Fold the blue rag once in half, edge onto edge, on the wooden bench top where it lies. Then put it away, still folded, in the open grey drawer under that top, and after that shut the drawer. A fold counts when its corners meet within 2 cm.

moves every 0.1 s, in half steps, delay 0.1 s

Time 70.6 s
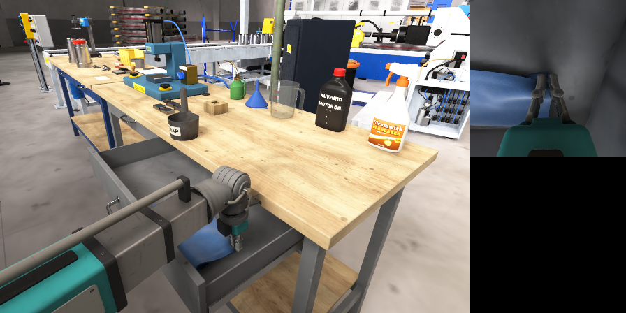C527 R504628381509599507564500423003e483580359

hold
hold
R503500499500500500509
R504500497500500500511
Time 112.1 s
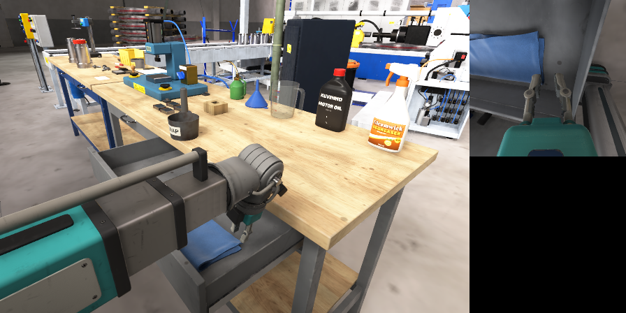C527 R504607369485597519561524425020e493559343

R500500500500500500500
R498498499
R498490499e497490501
R499474502e499474502
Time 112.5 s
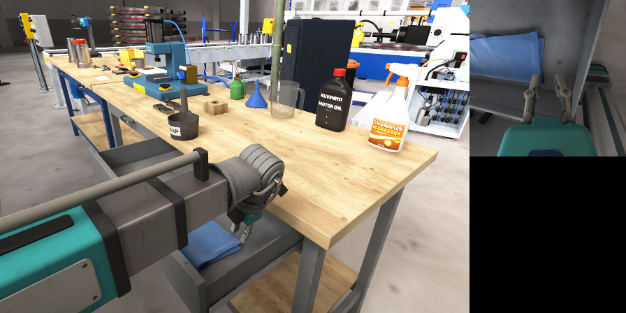C527 R504607369484597519561525425020e493559343

R500458500e500462500
R500448500e501456498
R500450500e500454500
R500458500e499458502
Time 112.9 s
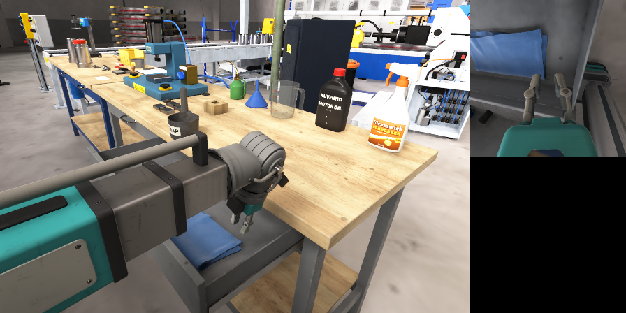C527 R504599369484597519561525425020e493552343

R500476500e499476502
hold
hold
hold
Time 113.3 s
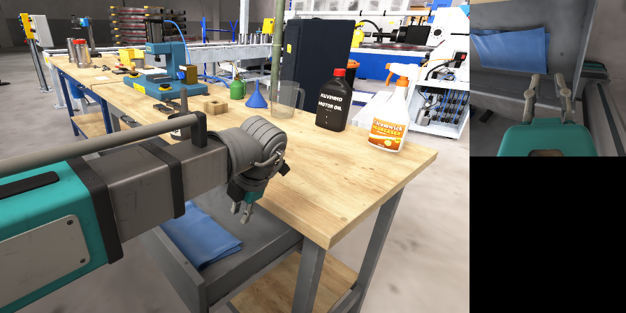C527 R504593369484597519561524425020e493546343

hold
R478500516504500493480
R454500532508502484500
R430498547512504477500
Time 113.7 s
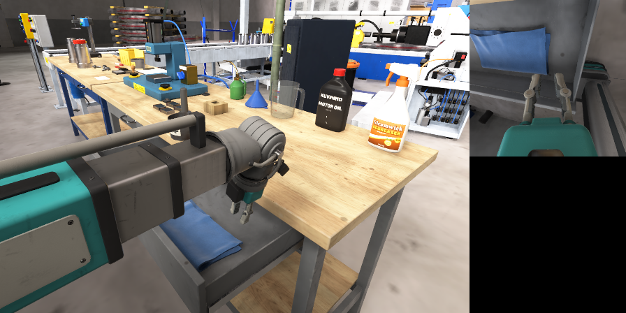C527 R503594370486597520562524425019e491546344

R417496554516504474500
R411492557517504473500
R411488557517504473500
R411484557517504473500
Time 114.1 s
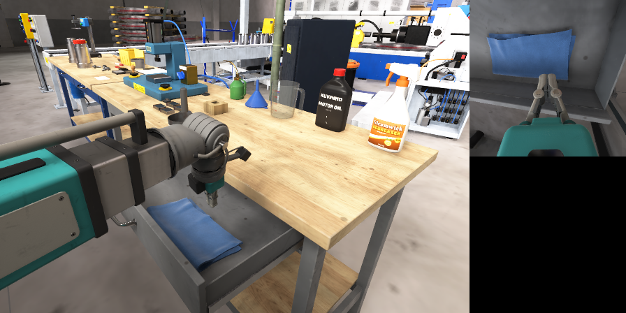C527 R486593381505595530564520426000e468546347

R408480558517504473500
R409478556517504473500
R409476556518504471500
R406474554518504471500
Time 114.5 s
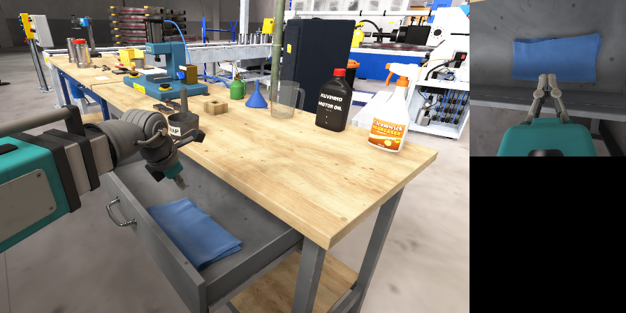C527 R469590392523589539565516426000e443546352

R407470553517502473500
R406466550517502473500
R403464551517504473500
R401462550517504473500
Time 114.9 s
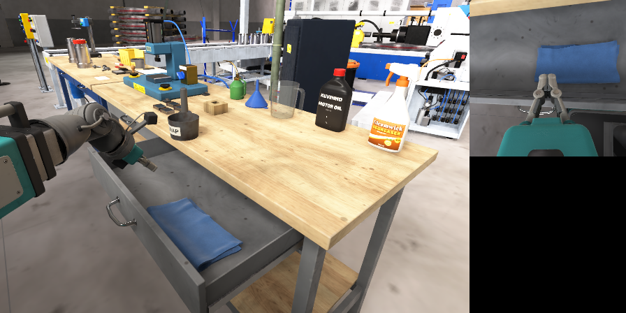C527 R446583405545575549566510425000e419547357

R400458549517504473500
R398456543517504473500
R396456542517502473500
R394454541515502472500
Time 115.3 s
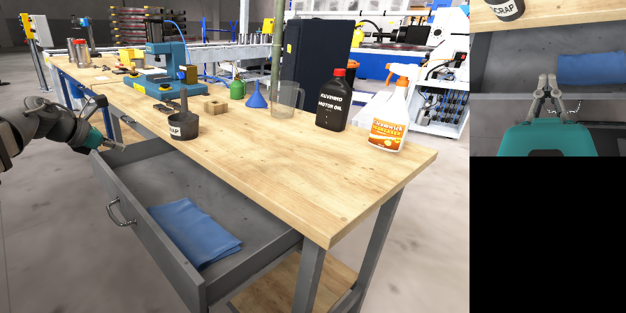C527 R424574415561557556565505424000e395547363

R396454542514504473500
R415460532511504479500
R439470522508502484500
R469484511505502491500
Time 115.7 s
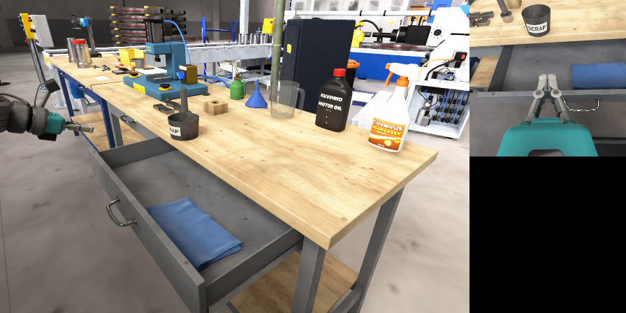C527 R402565424571538559564501423000e373546370

R491496504
hold
hold
hold
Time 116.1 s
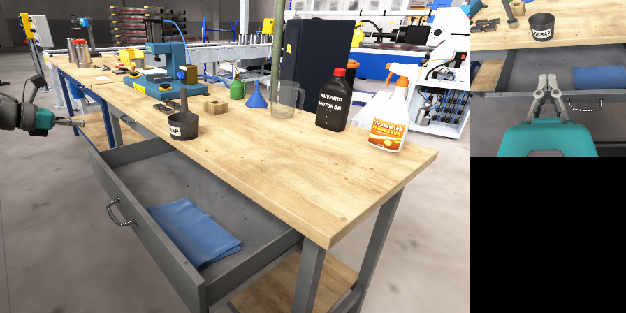C527 R399563425573535559563500422000e369546372

hold
R500502500
R500508500e500510500
R500518500e500520500
R500528500e500530500
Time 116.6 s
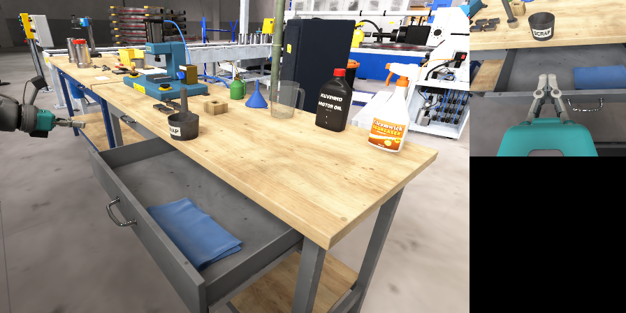C527 R399564425573534559563500422000e369547372

R500536500e500538500
R500544500e502540501
R500552500e502544501
R500558500e502544501
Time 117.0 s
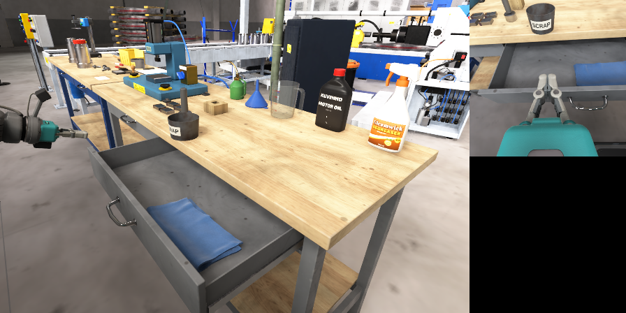C527 R399573425573535559563500423000e369554372

R500552500e502544501
R500550500e500544500
R500548500e500544500
R500550500e502544501
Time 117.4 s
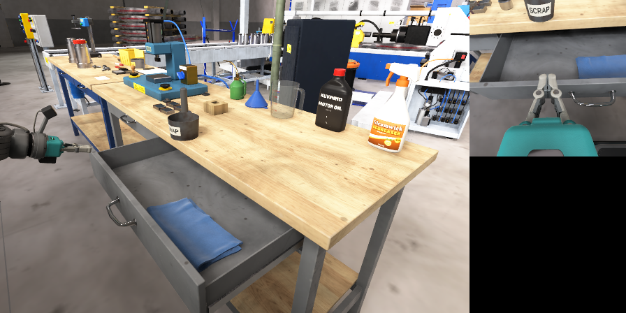C527 R399583425572536559563500422000e369564372

R500550500e500544500
R500550500e500544500
R500550500e500544500
R500550500e500544500
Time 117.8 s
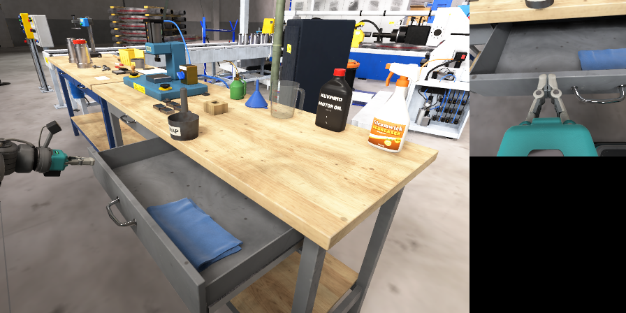C527 R399593425572536559563500422000e369574372

R500550500e500544500
R500550500e500544500
R500550500e500544500
R500550500e500544500
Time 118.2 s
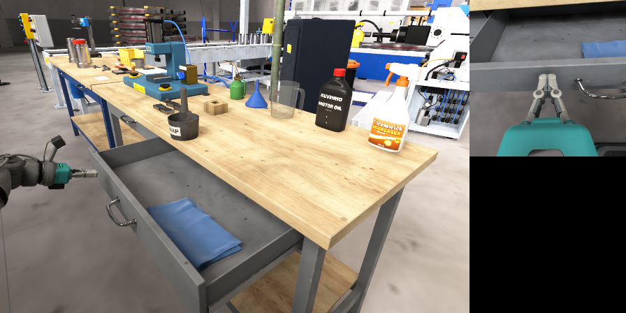C527 R399603425572536559563500422000e369584372

R500550500e500544500
R500550500e500544500
R500550500e500544500
R500550500e500544500
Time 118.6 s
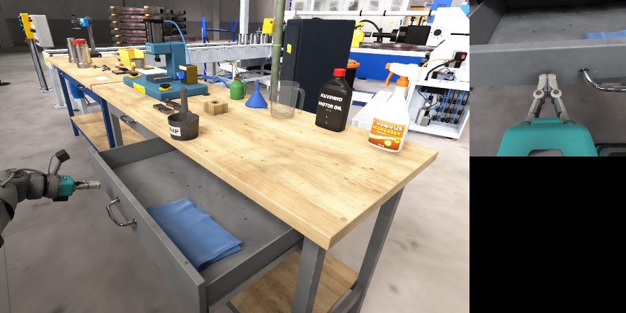C527 R399613425572536559563500422000e369594372

R500550500e500544500
R500546500e501544498
R500538500e499544497
R500526500e499534497
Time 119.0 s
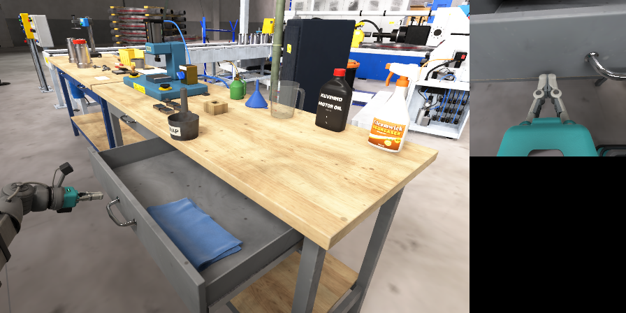C527 R399623425573535559563500422000e369604372

R500514500e501516498
hold
hold
R513498509
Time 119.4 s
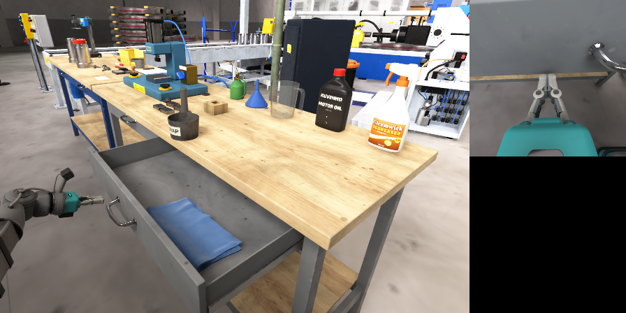C527 R399626425573534559563500422000e369609372

R524500519
R526500523
R525500522
R533500527
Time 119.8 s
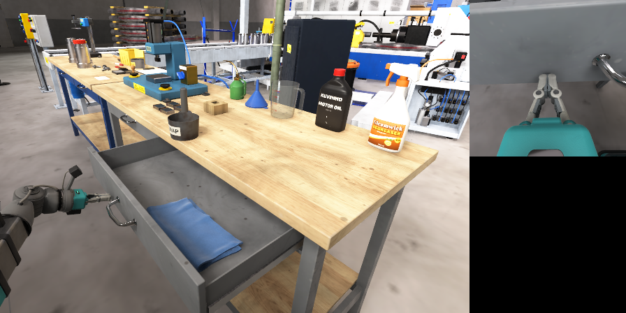C527 R403626429573534559563500422000e372609375

R543500534
R557500546
R565500552
R568500556
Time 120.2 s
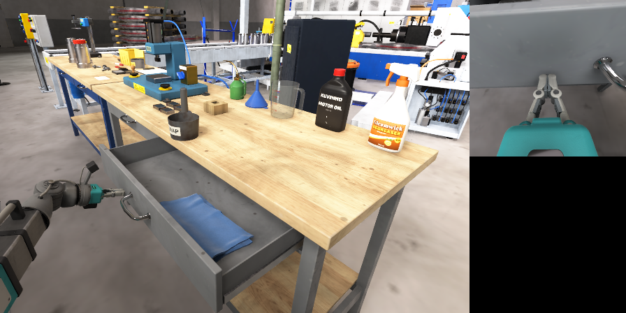C527 R413626437573535559563500423000e379609382

R568500556
R568500556
R568498556
R566498555
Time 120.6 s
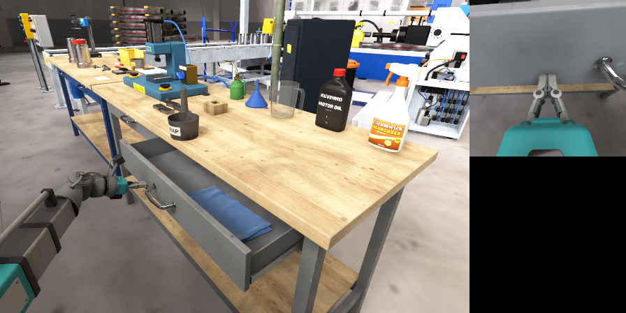C527 R428626449573535559563500422000e391609393

R566500555
R566500555
R568500556
R566500555
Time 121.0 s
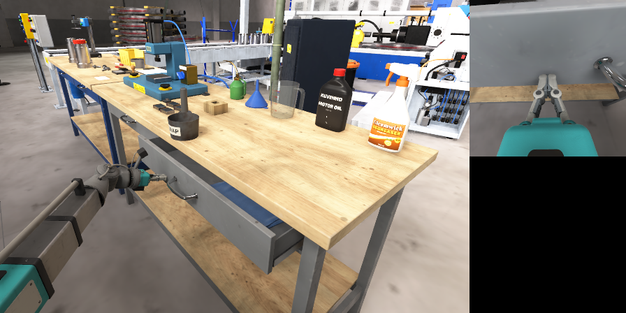C527 R442626460573535559563500423000e403609405

R562500553
R553500546
R544500537
R533498527
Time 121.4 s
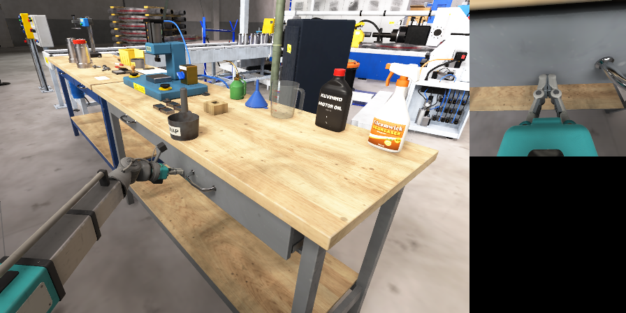C527 R454626471573535559563500423000e414609416

R524498519501500498500
R514498512
hold
hold
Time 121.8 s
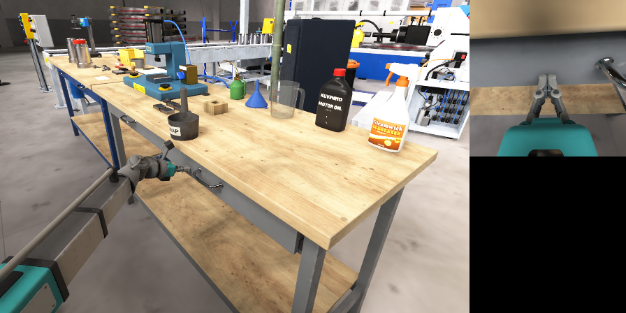C527 R459625474573534559563500423000e419609421

hold
R502500501
R505500503
R508500506
R510500507
R510500507
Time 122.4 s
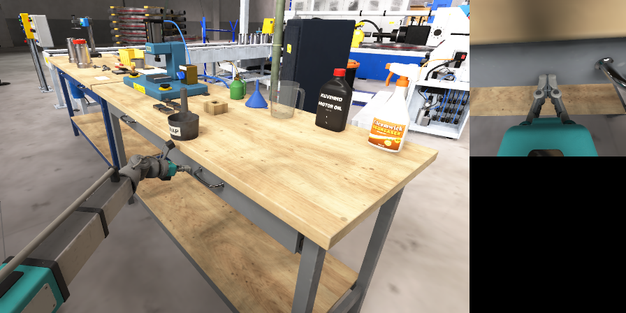C527 R460625475573534559563500423000e420609422

R510500507
R508500506
R508500506
R510500507
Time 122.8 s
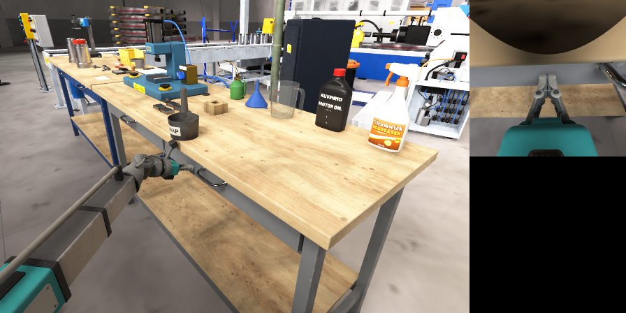C527 R462625477573534559563500423000e422609423

R512500511
R500500500
hold
hold
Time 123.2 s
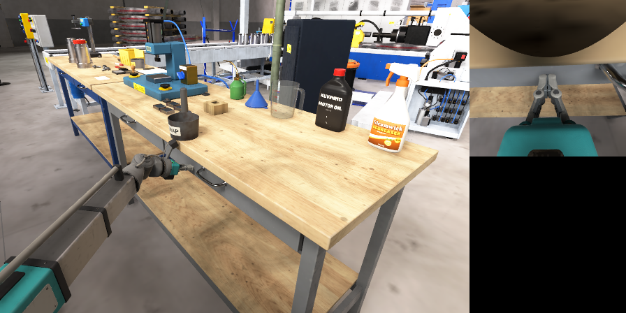C527 R462625476573534559563500422000e422609423

hold
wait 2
R484500487
R465500472500500500540
R444500452500500500540
